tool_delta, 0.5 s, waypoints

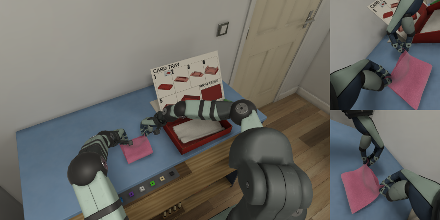R -89 816 649, -16 97 -16, -80 -4 59, 0, tips 12 40 102, 18 47 105, 3 45 103, -11 43 102. L -181 823 606, 22 97 5, 8 4 -100, 0, tips 13 -38 103, 19 -48 105, 3 -46 104, -11 -43 102. Base. Camera 911, 0 71 71, 100 0 0

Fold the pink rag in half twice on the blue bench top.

R500500500501500500500t502509496i499490496m500499500 L501501500500500500500t502488495i498510496m500502499r500500500 B500500500
